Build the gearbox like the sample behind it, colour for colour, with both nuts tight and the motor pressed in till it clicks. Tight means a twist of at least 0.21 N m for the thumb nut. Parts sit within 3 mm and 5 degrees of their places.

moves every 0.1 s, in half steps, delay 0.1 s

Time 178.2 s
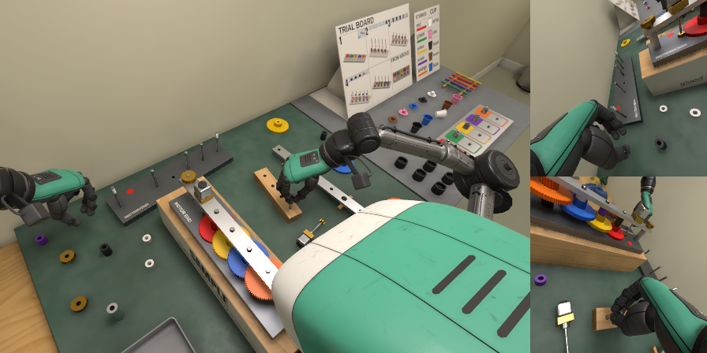C549 R528638354500600500400500499000t516542624i521555626m504556626r490540566l478539560e632615358 L418633334500600500459500409014t515474624i521444626m504444626r491467567l480466561e435619244

Rm500497498
Rt499510497i501499500m501498498
hold
hold
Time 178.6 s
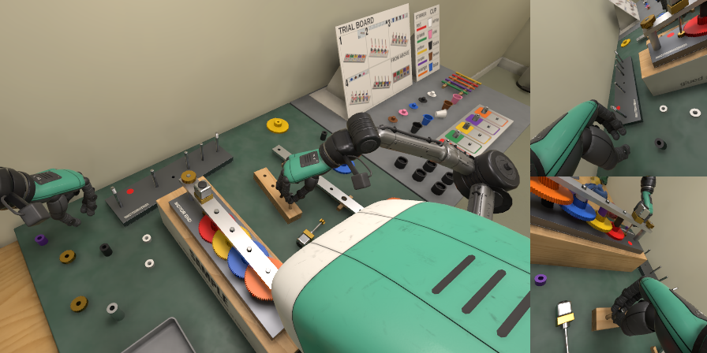C549 R528638354500600500400500499000t515545623i521555625m503557626r490540566l478539560e632615358 L418633334500600500459500409014t515474624i521444626m504444626r491467567l480466561e435619244

hold
hold
R500496500
R500492500
R501488498
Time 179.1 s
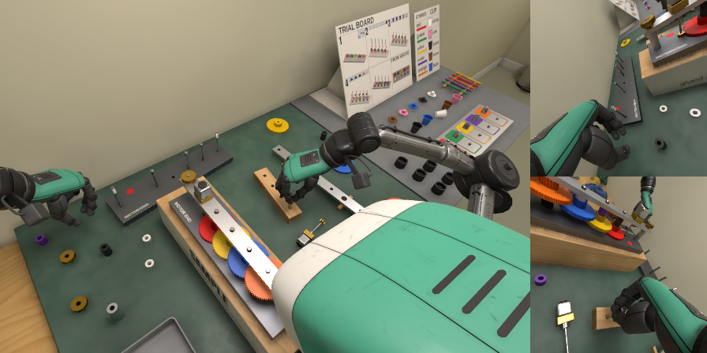C549 R528638354500600500400500499000t515546623i521555626m504559626r490540566l478539560e632615358 L418633334500600500459500409014t515474624i521444626m504444626r491467567l480466561e435619244

R501486498
R501486498t501494501i500501500m501494499
R500490500t502494500
R500494500t503495500m501494498
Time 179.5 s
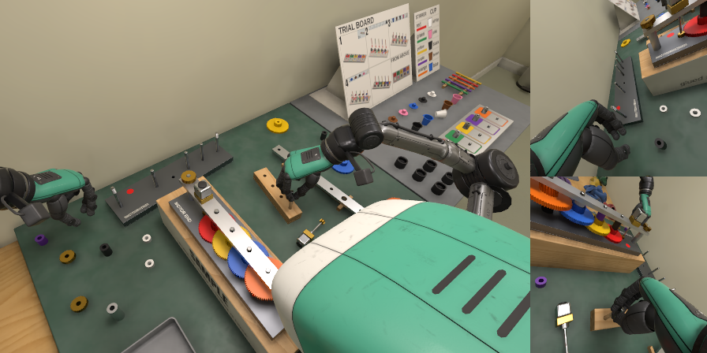C549 R528635354500600500400500499000t517542624i521556625m504556626r490540566l478539560e632614359 L418633334500600500459500409014t515474624i521444626m504444626r491467567l480466561e435619244

Rt501497499i499500500m500494497
Rt499501500m500497498
Rt496505500m500499498
hold
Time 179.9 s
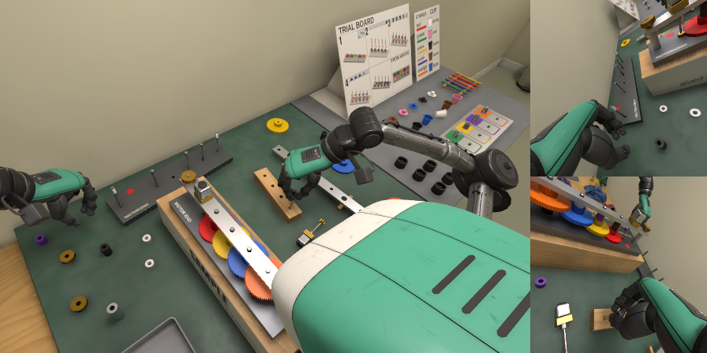C549 R528635354500600500400500499001t518539623i520556626m504553624r490540566l478539560e631614359 L418633334500600500459500409014t515474624i521444626m504444626r491467567l480466561e435619244

hold
Rt499504499i501499499m500502502
Ri501498499m500501501
Ri501497499m499499501
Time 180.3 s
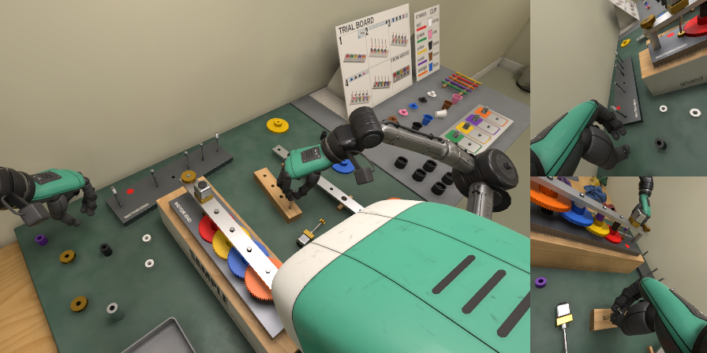C549 R528635354500600500400500499000t516542624i521556625m504557626r490540566l478539560e631614359 L418633334500600500459500409014t515474624i521444626m504444626r491467567l480466561e435619244

Ri501496499
Ri500497500m500497500
Ri499497500m501496499
hold
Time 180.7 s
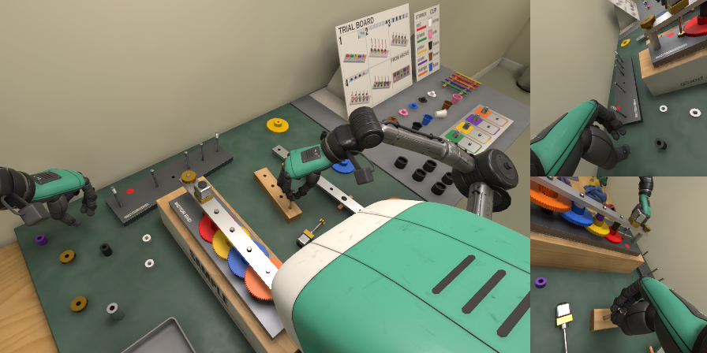C549 R528635354500600500400500499000t516542624i522554625m503556626r490540566l478539560e631614359 L418633334500600500459500409014t515474624i521444626m504444626r491467567l480466561e435619244

hold
Rt499496500i499503500m500501499
Rt499495501m500502500
Rt499493501m500504500
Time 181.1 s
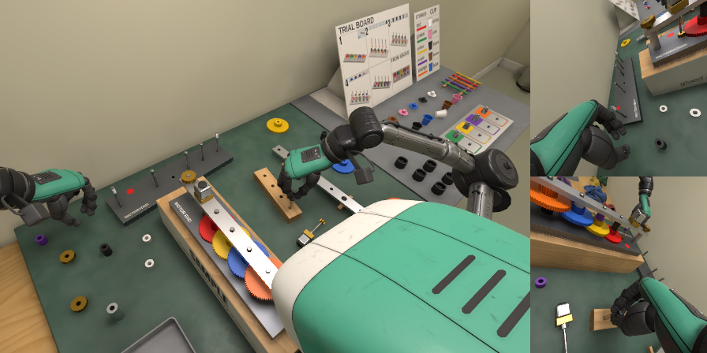C549 R528635354500600500400500499002t515539624i521555625m504557626r490540566l478539560e631614359 L418633334500600500459500409014t515474624i521444626m504444626r491467567l480466561e435619244

Rt499496501i500503500m500502499
Rt500501500i501500500m500499499
Rt501504499
Rm500497500
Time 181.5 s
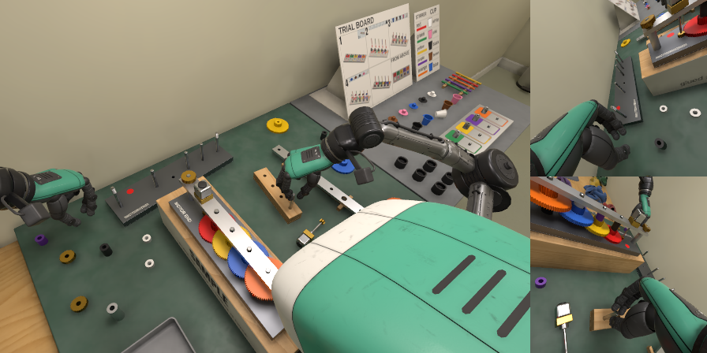C549 R528635354500600500400500499005t515537625i521557625m504557625r490540566l478539560e631614359 L418633334500600500459500409014t515474624i521444626m504444626r491467567l480466561e435619244

Ri500499500
Rt500501500m500499500
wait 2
R500498500t500501500
R500496500t500502500
R500494500t500503500
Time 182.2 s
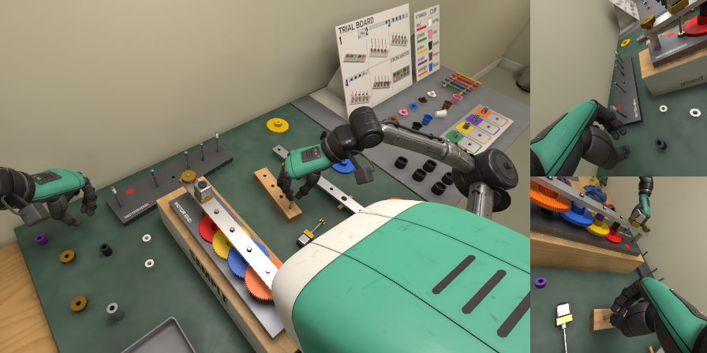C549 R528635354500600500400500499002t515539624i521556625m504556625r490540566l478539560e631614359 L418633334500600500459500409014t515474624i521444626m504444626r491467567l480466561e435619244

hold
Rt500503499
R501498498t499501499
Rt499498500i500498500m501498499
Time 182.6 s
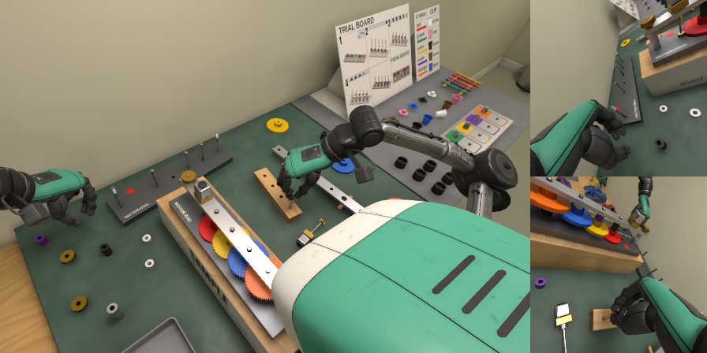C549 R528634354500600500400500499001t515540625i521556626m504556625r490540566l478539560e631614359 L418633334500600500459500409014t515474624i521444626m504444626r491467567l480466561e435619244

Rt498496500i499498500
Rt502496499i499498499m501497499
Rt504497499i499500499
Rt506497499i500502500m499499500
